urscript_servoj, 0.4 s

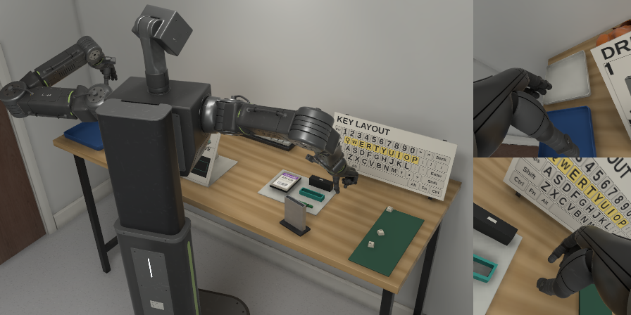R joints 60 129 -108 129 23 -23 79, 217 -525 70, 1 1 -100, 87 -50 0, 16, tips 12 19 104, 13 59 105, 5 37 62, -8 34 55, -18 33 50. L joints 122 99 -102 133 74 -81 44, 396 382 276, 0 0 -100, -98 -18 0, 81, tips 13 10 103, 18 -89 104, 3 -90 105, -11 -90 102, -24 -88 86. Torso joints 714. Base. Camera -1190 -652 1096, 79 27 -54, 30 -95 -5
servoj([1.0513, 2.2463, -1.8809, 2.2487, 0.3999, -0.3949, 1.3818]) # right
rq_move(205) # right
set_thumb([0.012, 0.019, 0.104]) # right
set_index([0.013, 0.059, 0.105]) # right
set_middle([0.005, 0.037, 0.062]) # right
set_ring([-0.008, 0.034, 0.055]) # right
set_little([-0.018, 0.033, 0.050]) # right
servoj([2.1374, 1.7202, -1.7873, 2.3173, 1.2920, -1.4156, 0.7738]) # left
rq_move(0) # left
set_thumb([0.013, 0.010, 0.103]) # left
set_index([0.018, -0.089, 0.104]) # left
set_middle([0.003, -0.090, 0.105]) # left
set_ring([-0.011, -0.090, 0.102]) # left
set_little([-0.024, -0.088, 0.086]) # left
set_torso([0.714])
set_base([0.000, 0.000, 0.0000])

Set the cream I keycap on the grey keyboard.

servoj([1.0980, 2.3512, -1.9740, 2.0370, 0.5044, -0.3987, 1.5169]) # right
rq_move(204) # right
set_index([0.012, 0.059, 0.105]) # right
servoj([2.1373, 1.7198, -1.7874, 2.3177, 1.2911, -1.4157, 0.7746]) # left
